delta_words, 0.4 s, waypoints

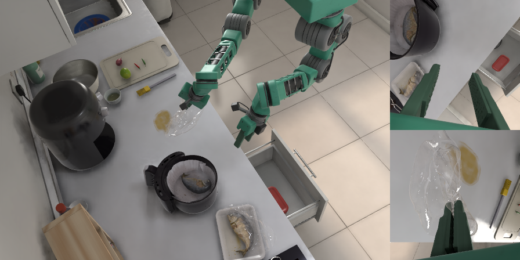R -203 1282 1012, -47 86 19, -80 -51 32, 2. L 23 1205 770, -38 91 -14, 65 37 66, 50. Base. Camera 2280, -10 82 57, 99 12 0

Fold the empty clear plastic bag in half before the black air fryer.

R right 26 down 30 near 11 tipaway 6 tipleft 15 close 1 L right 29 up 12 near 30 tipnear 3 cw 2 open 1 B500500500
